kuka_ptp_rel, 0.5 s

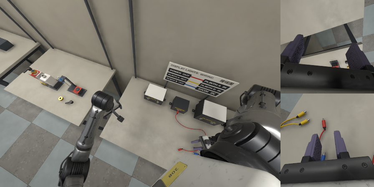R joints 0 71 -112 100 -123 -49 -46, -33 -327 903, 36 74 -56, 90 -43 1, 31. L joints 39 7 -53 100 39 -115 63, 448 -4 1094, 0 0 -100, 0 100 0, 94. Torso joints 571. Base. Camera 209 -37 1698, 35 -26 -90, -60 -80 0

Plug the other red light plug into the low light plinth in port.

R: PTP_REL {A1 0.22, A2 -0.41, A3 -0.53, A4 -0.52, A5 -1.52, A6 1.01, A7 0.31}
L: PTP_REL {A1 -0.04, A2 0.01, A3 -0.01, A4 0.05, A5 0.00, A6 -0.02, A7 0.02}
